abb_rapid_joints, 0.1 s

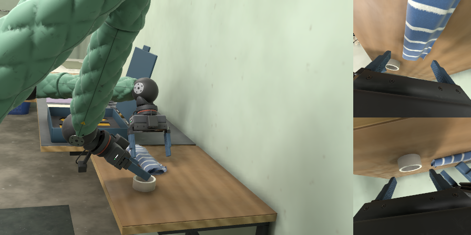R joints 140 -3 -129 132 -123 66 145, 596 130 57, 82 0 -57, 0 100 0, 87. L joints 88 64 -82 116 110 -74 -40, 683 262 51, 0 -50 -87, 100 -1 0, 107. Torso joints 480. Camera 215 -846 476, 43 87 -24, 90 -41 11
T_ROB_R: MoveAbsJ [140.0,-3.1,-128.9,131.9,-122.8,66.0,145.2], vmax, fine, tool0;
T_ROB_R: g_MoveTo 87.0;
T_ROB_L: MoveAbsJ [88.0,63.7,-81.6,115.9,109.6,-73.7,-39.8], vmax, fine, tool0;
T_ROB_L: g_MoveTo 106.6;
Set_torso [480.0];

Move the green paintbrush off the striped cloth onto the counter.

T_ROB_R: MoveAbsJ [138.0,-2.2,-128.4,131.6,-123.6,67.7,144.2], vmax, fine, tool0;
T_ROB_R: g_MoveTo 86.2;
T_ROB_L: MoveAbsJ [87.9,63.6,-81.7,116.2,109.4,-73.4,-39.5], vmax, fine, tool0;
T_ROB_L: g_MoveTo 103.8;
Set_torso [479.1];
